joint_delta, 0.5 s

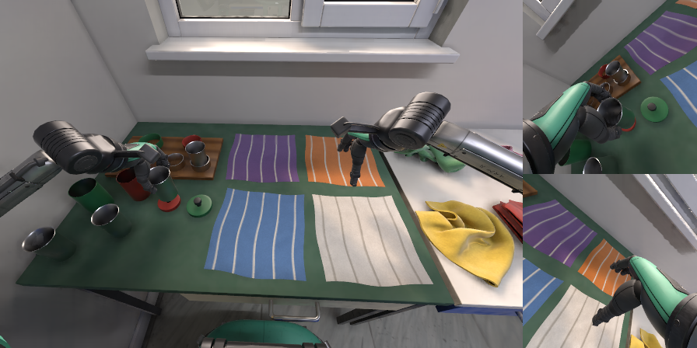R joints 57 60 -53 123 -136 79 -125, 496 -200 942, 0 0 -100, 100 0 0, 96, tips 15 -12 123, 21 106 124, 4 106 125, -13 107 122, -28 104 102. L joints 10 63 -8 130 43 -76 40, 450 278 918, 0 0 -100, -100 0 0, 51, tips 15 -14 124, 24 -80 125, 6 -79 125, -10 -42 56, -22 -42 51. Torso joints 259. Base. Camera 132 3 1309, 66 3 -75, 4 -100 0

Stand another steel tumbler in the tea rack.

R500499500497500499499500 L505498496498499499499485t501486498i499509499m500507498r500500500l501501501 B516497499
